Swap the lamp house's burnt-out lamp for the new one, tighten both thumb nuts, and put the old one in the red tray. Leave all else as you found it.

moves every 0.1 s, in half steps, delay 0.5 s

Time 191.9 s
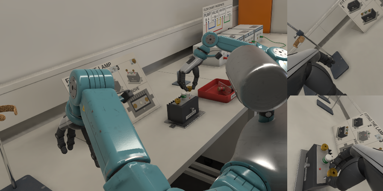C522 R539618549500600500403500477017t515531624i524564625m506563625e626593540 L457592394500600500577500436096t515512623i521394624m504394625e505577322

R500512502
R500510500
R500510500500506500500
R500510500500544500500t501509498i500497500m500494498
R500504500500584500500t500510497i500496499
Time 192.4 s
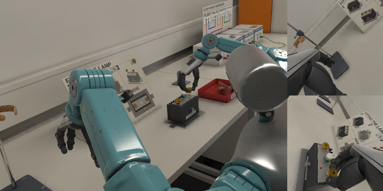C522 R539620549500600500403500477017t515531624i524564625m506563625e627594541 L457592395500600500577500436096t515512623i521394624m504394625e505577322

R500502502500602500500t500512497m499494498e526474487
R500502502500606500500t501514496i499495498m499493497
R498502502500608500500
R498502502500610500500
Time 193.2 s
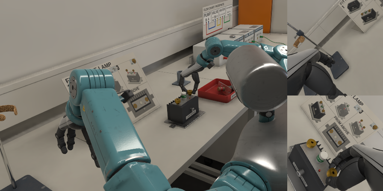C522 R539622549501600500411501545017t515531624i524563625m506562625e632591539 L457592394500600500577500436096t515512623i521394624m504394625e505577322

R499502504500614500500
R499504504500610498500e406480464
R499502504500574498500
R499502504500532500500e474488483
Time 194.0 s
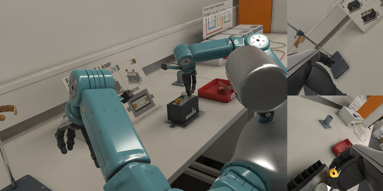C522 R539622549500600500551500586017t513530625i524562624m506561624e599574529 L457592394500600500577500436096t515512623i521394624m504394625e505577322

R501502504498420500500t500499500i500500499m500500499
R502500502498394500500t499499500i500501500m500501500
R502500500498386500500t499500500i500503500m500502500
R502500498498386500500t499500499i500503500m500503500
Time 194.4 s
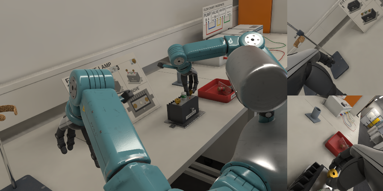C522 R539622549500600500563500578017t513530625i524562624m506562625e595573527 L457592394500600500577500436096t515512623i521394624m504394625e505577322

R502496498498386500500t499501499i500501500m500502500
R500496498498386500500t499500499
R500498500498386502500t500499500m500501500
R502498500500388502500t501499500i500500501
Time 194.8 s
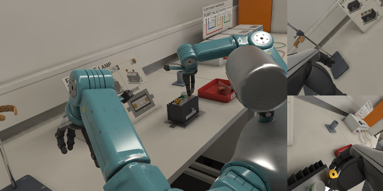C522 R539622550500600500519500598021t514526625i524562624m506562624e607574531 L457592394500600500577500436096t515512623i521394624m504394625e505578322

R502498500500392502500t502502500i500502501m501500501
R500498500498392502500t502504499i500501500m501500500e503526508
R500500502498394502500t503516496i499493498m500494498
R498498502500448502500t504530489i498485495m499487494
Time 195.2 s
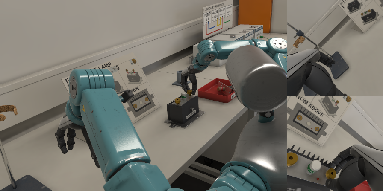C522 R539622550501600500440501580023t513527624i524564624m506564625e626585537 L457592395500600500577500436096t515512623i521394624m504394625e505578322

R498502500500532502500t505539481i497478492m499481491
R500500498500588500500t504537481m499484492
R498500498500606500500t505534483i497480493m499486494e510468487
R496500499500608500500t506527488i497484495m499489496
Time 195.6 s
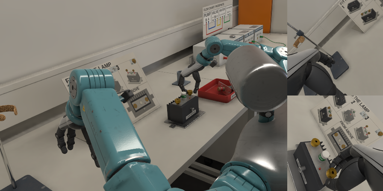C522 R539622550501600500401501512023t514528624i524567625m507565625e631594540 L457592395500600500577500436096t515512623i521394624m504394625e505577322

R498500500502610500500t507522492i498488496m500492497
R498500500502612502500t507515495i498491497m501496498e443448485
R496500501502614502500t506510497i499494498m501499499
R496500501502614500500t505507498i499496499m501501500e411446474
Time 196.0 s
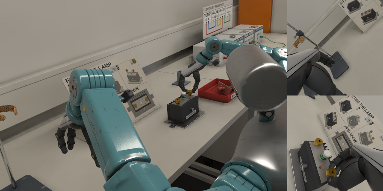C522 R539622550501600500402501519014t513534623i524565625m506561623e632594540 L457592395500600500577500436096t515512623i521394624m504394625e505577322

R496500501502614500500t504506499i499497499m500501501
R496500503502614500500t504508498e399466467
R498500504502614498500t505513496i499494498m500497499
R498500504504572499500t503508498i500497499m500498499e437486474
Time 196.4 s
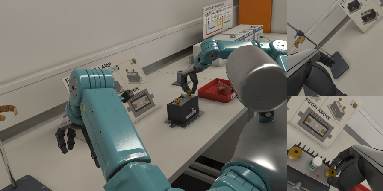C522 R540622549501600499445501583015t513533623i524564625m506560624e625584537 L457592394500600500577500436096t515512623i521394624m504394625e505577322

R497500506504486501500t500501500i501500500m500500499
R499498506502418502500t501499500i500501500m500501500
R499500504500392502500t501498500i500502500m500502500e595516528
R500502502500388500500t500499499i500503500m500502500e596540534
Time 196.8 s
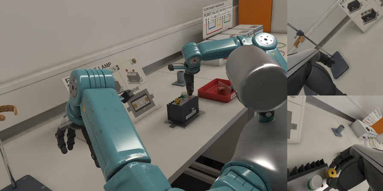C522 R539622549500600498524502597018t513530624i524564625m506562625e606575531 L457592394500600500577500436096t515512623i521394624m504394625e505577322

R502500500502388500500t499499499i500503500m500503500
R502500502502388502500t500501500i500499500m501500500
R502498502500388502500m500499500
R502500502500388502500m500499500
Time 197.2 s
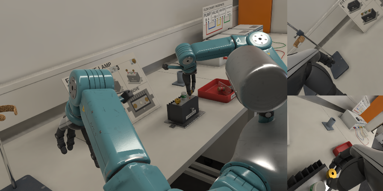C522 R539622549500600499526501596020t513529624i524564625m506563624e605574531 L457592394500600500577500436096t515512623i521394624m504394625e505578322

R499500504500390502500t501500500i500500501m500501500
R499500504500392502500t502502501i500498501m500499501e511528507
R500498502500394502500t503514497i499494499m500495499
R502498500500420502500t505533487i497484494m499485494
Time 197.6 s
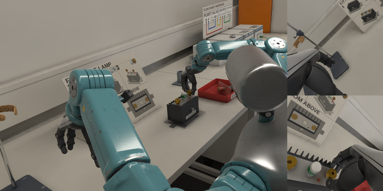C522 R539622549501600500447501585024t513527623i524567625m506565624e624584537 L457592395500600500577500436096t515512623i521394624m504394625e505577322

R500500500500498502500t506541479i496478491m499481491
R500500498500570500500t504532485i497482493m499486494
R500498498500602500500t503526489i499485495m500490496e516472488
R498500498500606500500t502519493i500488497m500494498
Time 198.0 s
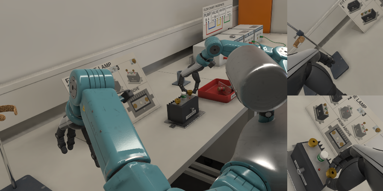C522 R539622550501600500402501520022t514528624i524566626m506565624e631594540 L457592395500600500577500436096t515512623i521394624m504394625e505577322

R496500498502608500500t501512496i499492498m501497499
R496500499502612500500t501507498i499495499m500499500e449446485
R496500499502614500500t502505499i499497499m500499500
R496500499502612500500t503505499i499498499m500501500
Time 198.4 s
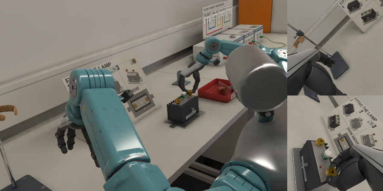C522 R539622550500600500401501511014t515533623i523565625m506560624e631595540 L457592395500600500577500436096t515512623i521394624m504394625e505577322

R496500501502612500500t504504499e405454474
R498500502502614498500t504503500i500499500
R498500502502614498500t504506499m500499500
R498502504500598498500t503507499i500498500e416476463
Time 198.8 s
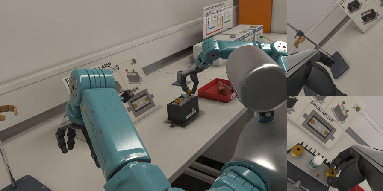C522 R539622549500600499439501579016t513531624i524564625m506561624e627586537 L457592395500600500577500436096t515512623i521394624m504394625e505577322

R499502504500520498500t500503500i500499500m500499500
R502498502502438500500t499499500i500501500m500500499e554490507
R502500502502398500500t499498500i500502500m500501500
R502500500500390500500t499498499i500503500m500502500
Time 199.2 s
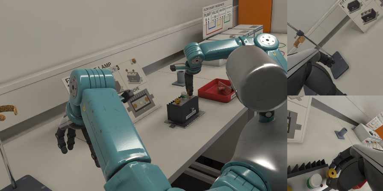C522 R539622549500600499517501599019t513529624i524564625m506562624e608576532 L457592394500600500577500436096t515512623i521394624m504394625e505577322

R500500500500388500500t499499499i500504500m500503500e596556538
R502500500500386500500t500500499i500501500m500501500
R504500502500388500500t501500500m500501500
R502498500500388502500
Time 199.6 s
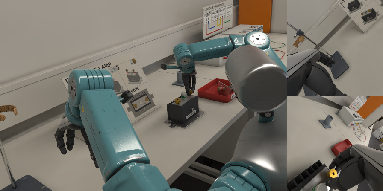C522 R539622549500600499534501594020t514528625i524563625m506563625e603573529 L457592394500600500577500436096t515512623i521394624m504394625e505577322

R500500502500390502500t502500500m500501500e545544510
R499500504500392502500t502502500i500498500m500499500
R499500504500394500500t501504500m500499500
R500500502500400500500t502520494i499491497m500491497
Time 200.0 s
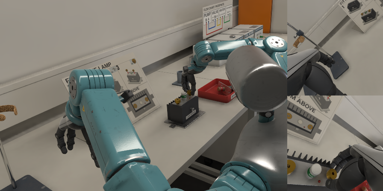C522 R539622549501600500454501589025t513526624i524567625m506565625e623583536 L457592395500600500577500436096t515512623i521394624m504394625e505578322

R500500500498464502500t504536484i497481493m499483493
R500500500500546502500e517490494
R500500498500594500500t503531486
R500500498500606500500t504528488i497483494m500489495
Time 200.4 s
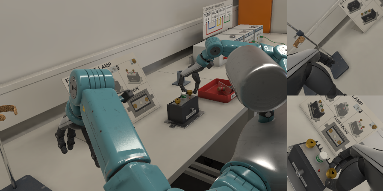C522 R539622549501600500404501528024t515527624i524566625m506566625e632592539 L457592395500600500577500436096t515512623i521394624m504394625e505578322

R498500500500608500500t504524491i497486496m501491497e481458488
R498500502502610500500t504519494i498489497m501494498
R498500502502612500500t503514496i498492498m501496499
R496502501500612498500t503510497i498494498m500498499e418444479
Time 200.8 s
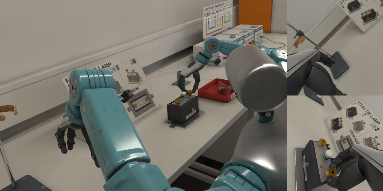C522 R539622550500600500400500504015t515533623i524564625m505561623e631594540 L457592395500600500577500436096t515512623i521394624m504394625e505577322

R496502501500612498500t503507498i499496499m500500499
R496502503502612498500t504506498i499498499m500501500
R498502504502612498500t504506499e399472469
R498500504502612498500t505513497i499496499m500498500
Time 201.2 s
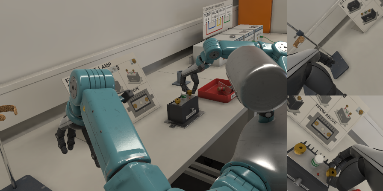C522 R539622549500600499433501574015t514532623i524564625m506561624e628587538 L457592394500600500577500436096t515512623i521394624m504394625e505578322

R498500502502584498500t506520494i499493498m500495498e425486470
R498502502500540498500t506524492i499492498m500493497
Rt506522493i499491498m500492497
Rt506519494i499492498
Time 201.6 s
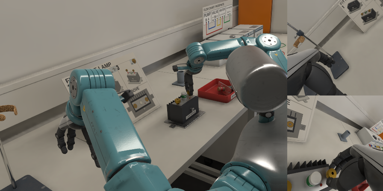C522 R539622549500600499508501600018t513529624i524563625m506562624e610577533 L457592394500600500577500436096t515512623i521394624m504394625e505577322

Rt506517495i499493498m499494498
R499502504500472500500t503509498i499497499m500497499
R499502504500426500500t499500500i500501500m500501500
R499502504500396500500t499499500i500501500e588506525
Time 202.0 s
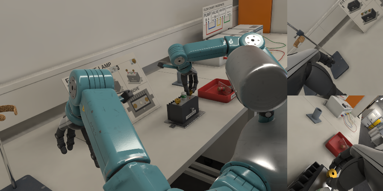C522 R539622549500600500562500579017t513530624i523562625m506562624e596574528 L457592394500600500577500436096t515512623i521394624m504394625e505577322

R502504502500388500500t499499500i500502500m500502500
R502504498500388500500t499500499i500503500m500503500
R502500500500386500500t500502499i500501500m500501500e590564536
R502498500500386498500t500501499i500501500
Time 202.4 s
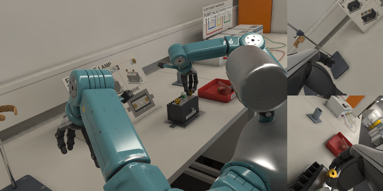C522 R539622549500600500556500583017t514530624i523562625m506562624e597574528 L457592394500600500577500436096t515512623i521394624m504394625e505577322

R504500502500388500500
R502500502500388500500
R502500502500390500500e531538508
R500500502500392500500t502503501i500498500m500499501
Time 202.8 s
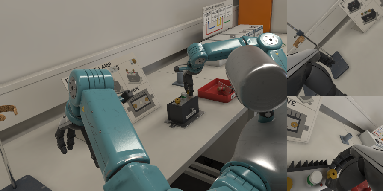C522 R539623549500600500482500598022t513527624i523564625m506564624e617578534 L457592394500600500577500436096t515512623i521394624m504394625e505577322

R500500502500392502500t503517496i499491498m500493498
R500500502498432502500t506536484i498481493m499483492
R500502502500516500500t506542476i497477490m499480489
R500500498500580498500t505535482i497480492m499486493e526480489
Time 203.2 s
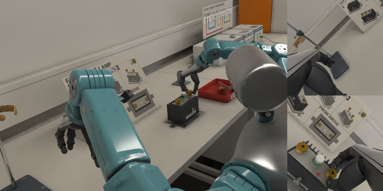C522 R539622549501600500416501553022t513528623i523565625m506564624e631591539 L457592395500600500577500436096t515512623i521394624m504394625e505578322

R501500496500604500500t505530487i497482494m499488495
R499500496500608502500t505523491i497486496m499491497
R498500498502610500500t505516495i497490498m500494499e469458490
R496500499502612500500t505510497i498493498m500497499
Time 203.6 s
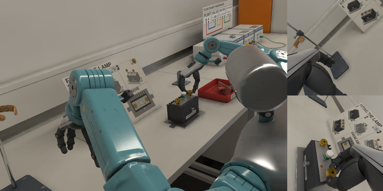C522 R539622550500600500401500488015t515532623i524564625m506561624e629596541 L457592395500600500577500436096t515512623i521394624m504394625e505578322

R496502499502614500500t504506498i498494498m500498499e426442480
R496502501502614500500t504505499i499496499m500501500
R496502501502614500500t504504499i499497499m500502501
R496502501502614500500t504507499m500501501e399468471
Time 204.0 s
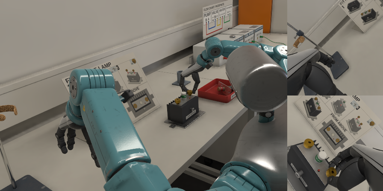C522 R539622550500600499414501552014t512533623i525563625m506560624e631591539 L457592395500600500577500436096t515512623i521394624m504394625e505577322

R496502501502612498500t505509498i499496499m500499500e400470463
R496500501502586498500t503506499i500498500e426474464
R498500504502504500500t501501500i500499500m500499500
R499500506502428500500t500499500i500501500m500501500e563498514
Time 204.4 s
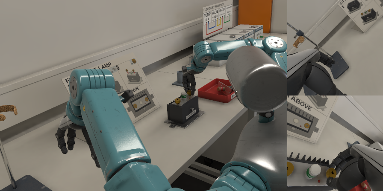C522 R539622549500600499480501598017t513530624i524563625m506560624e617580535 L457592394500600500577500436096t515512623i521394624m504394625e505578322

R501500504502394502500t500498500
R500502500502388500500t500498500i500503500m500502500
R502500500502388502500t500498500i500503500m500503500e594558536
R502500502500388502500t500500499i500501500m500501500
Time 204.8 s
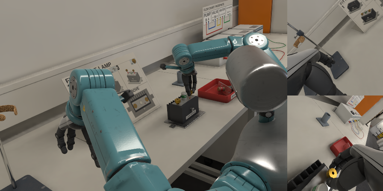C522 R539622549500600499552501585018t513530624i523563625m506562625e598574529 L457592394500600500577500436096t515512623i521394624m504394625e505577322

R502500502500388502500t501501500m500502500
R502498500500390502500
R502498502500392502500t502500501i500501500e537540509
R501500504500394502500t502502500i500497500m500497500
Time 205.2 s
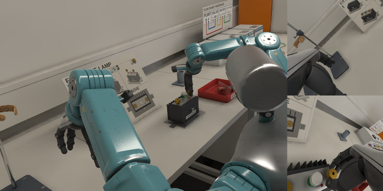C522 R539623549501600499489501599022t513527624i523565625m506564625e614577533 L457592394500600500577500436096t515512623i521394624m504394625e505577322

R502500502500394502500t502505499i500497499m500497499
R500500502500408502500t502521493i499489497m500491496
R500500502500480500500t504534486i498482494m499485493
R500500498500560500500t504533485i497481493m499485493e521482491
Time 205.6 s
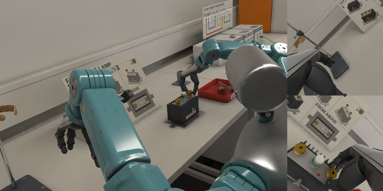C522 R539623549501600500420501559024t513527624i523566625m506566625e630590539 L457592394500600500577500436096t515512623i521394624m504394625e505578322

R501500496502598500500t504530486m499488495
R498500498502606500500t504526489i497483494m500490496
R496500499500608500500t504523491i498486495m500492497
R496500499500610500500t504519493i498488496m501494498e453450488
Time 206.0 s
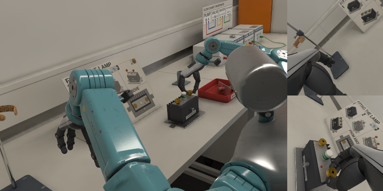C522 R539623550500600500401500489018t516531623i524565625m506563624e629596541 L457592395500600500577500436096t515512623i521394624m504394625e505578322

R496500501502612500500t504514496i498491498m501497499
R496500501502614500500t504510497i499494499m501499500e416442477
R496500501502614500500t504508498i499495499m500500501
R496500501502612498500t504506499i499497499m500501501
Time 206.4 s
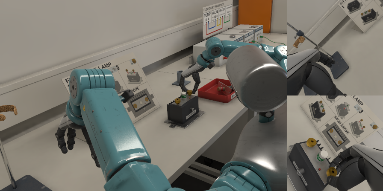C522 R540623550501600500411501545014t514533623i524565625m505560623e632591539 L457592395500600500577500436096t515512623i521394624m504394625e505577322

R496500503502612498500t504505499m500501500e397478471
R498502504502608498500i500498500e406476462
R498500502502540498500t502503499i500499500e465478475
R498500502502452500500t500501500i500501500
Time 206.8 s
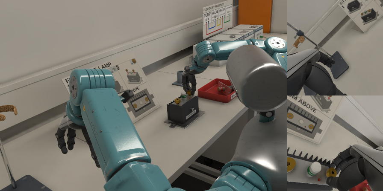C522 R540623549500600499472501596016t513531624i524564625m506561624e619581536 L457592394500600500577500436096t515512623i521394624m504394625e505577322

R502500502500402500500t499499500i500501500m500499500e586506523
R502500502500388500500t499499500i500502500m500501500
R500500500500388500500t499499499i500503500m500502500e596552538
R502500502500388500500i500502500
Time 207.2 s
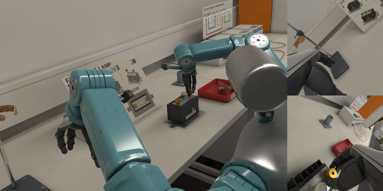C522 R539623549500600499550501587019t513529624i523563625m506563624e599574529 L457592394500600500577500436096t515512623i521394624m504394625e505577322

R504500502500388500500
R502500502500388500500m500501500
R500502502500390502500t501500500e549546510
R500500502498392502500t502499501i500499500m500500501
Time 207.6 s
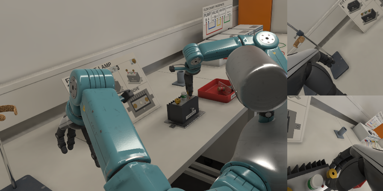C522 R539623549500600500498500600022t514527624i523565625m506563625e613576532 L457592394500600500577500436096t515512623i521394624m504394625e505578322

R502498502498394502500t502503501i500497500m500498501
R500500502500394500500
R500502502500448502500t501505499i500497499m500498499
R500502500500532500500t501516495i499491497m500493496e517492494
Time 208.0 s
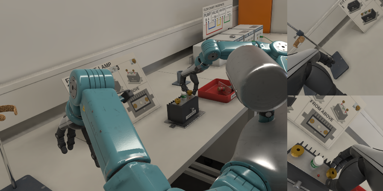C522 R539623549501600500425501566024t513527623i523566625m506565625e629589538 L457592394500600500577500436096t515512623i521394624m504394625e505577322

R502500498500588500500t501514496i499493498m500494497
R500498500500604500500t502517494i498491497m500493497
R500498500500608500500t504523491i498487496m499490496
R498498500502610500500t504522491e461450487
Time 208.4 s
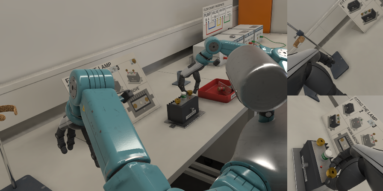C522 R539622550501600500400501493022t515528624i524566626m506564626e630595540 L457592395500600500577500436096t515512623i521394624m504394625e505577322

R498498500502612500500t504523492i498486496m499490496
R496498499502612500500t504521492i498487496m500492497e424440478
R496500501502612500500t504519494i498489497m500494498
R496500501500612500500t504515495i499492498m500497499
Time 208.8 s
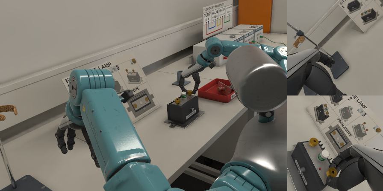C522 R539623550501600499407501538017t514531623i524565625m507562624e632592539 L457592394500600500577500436096t515512623i521394624m504394625e505577322

R496500503500612500500t504512497i499494499m500498500e397468469
R496500503500612498500t504509498i499497499m501500500
R496500501502592498500t504507499i499499500m501500500e417488469
R496500501500548498500t505506499m500501500
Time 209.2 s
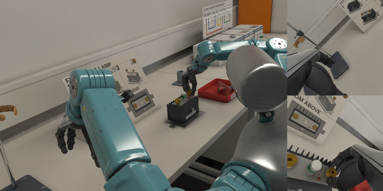C522 R540623549500600499464501593015t514531624i524563625m506560624e621581536 L457592394500600500577500436096t515512623i521394624m504394625e505577322

R498500502500514500500t505504499i500500499
Ri500500499
Rt503505499
R500502502498480500500t501503500
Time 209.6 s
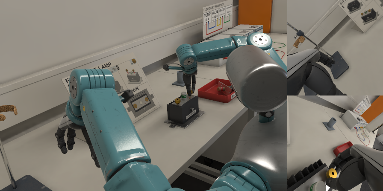C522 R539623549499600499544501590017t513529624i524562625m506561625e601575530 L457592394500600500577500436096t515512623i521394624m504394625e505577322

R500502502498436500500t499500500m501500500
R502500502498402500500t499499500i500501501m500501500e584502523
R502500500500390500500t499498500i500502501m500502500
R502500498500388500500t499499500i500503500m500503500
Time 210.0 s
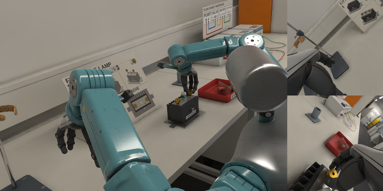C522 R539623549500600501562500578019t515528624i523563625m506563625e596574528 L457592394500600500577500436096t515512623i521394624m504394625e505577322

R500502498500386500500t500498500i500503500m500503500e592560536
R500500500498386500500t500500499i500501500m500501500
R502500502498388500500t500501500m500501500
R502500500500388500500
